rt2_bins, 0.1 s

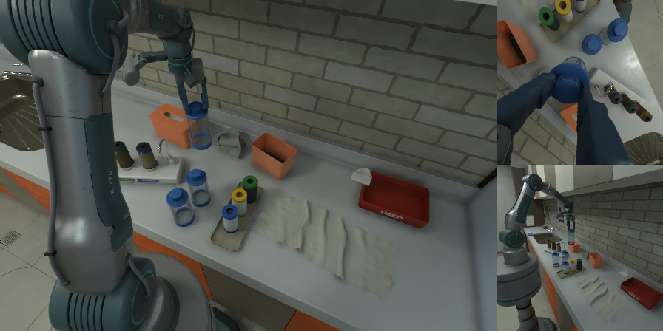R 532 251 384, 0 0 -100, -71 70 1, 40. Base. Camera 49 -263 901, 56 33 -76, 53 -85 1

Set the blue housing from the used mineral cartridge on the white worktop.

0 130 124 112 128 128 124 168 128 128 128
